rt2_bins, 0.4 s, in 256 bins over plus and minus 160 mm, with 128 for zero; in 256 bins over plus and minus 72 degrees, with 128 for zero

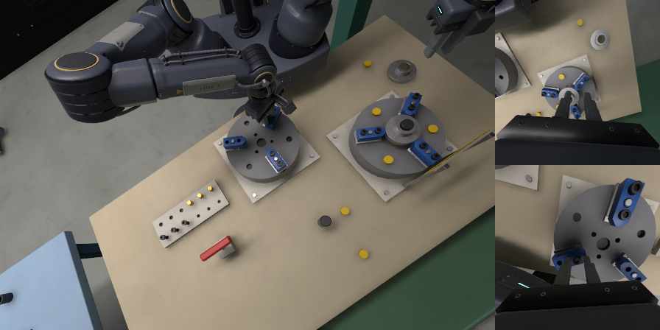R 287 13 135, -2 0 -100, 69 -72 -1, 24. L 303 398 292, 0 -1 -100, 0 100 -1, 24. Base. Camera 638 22 763, -31 -14 -94, 13 97 -19

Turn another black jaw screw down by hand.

0 128 128 128 128 128 145 255 128 128 128 128 128 128 198 128 128 128
